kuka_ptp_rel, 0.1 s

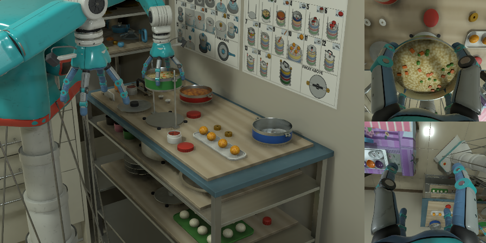R joints 61 87 -30 125 -69 107 148, 327 -348 348, 0 0 -100, 0 100 0, 126, tips 0 -73 123, 72 0 123, 0 72 123, -72 0 123. L joints 73 84 -77 130 -91 76 58, 345 319 182, 1 1 -100, 100 -7 1, 126, tips 0 70 122, 71 0 122, 0 -69 123, -68 0 123. Torso joints 510. Base. Camera 704 -1387 750, -16 91 -39, 99 16 -2

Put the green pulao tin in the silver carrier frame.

R: PTP_REL {A1 -0.04, A2 0.06, A3 0.03, A4 0.01, A5 0.01, A6 -0.03, A7 -0.04}
L: PTP_REL {A1 -2.09, A2 -1.23, A3 -0.98, A4 -0.69, A5 -2.84, A6 -1.46, A7 0.50}
L: GRIP(110.5)
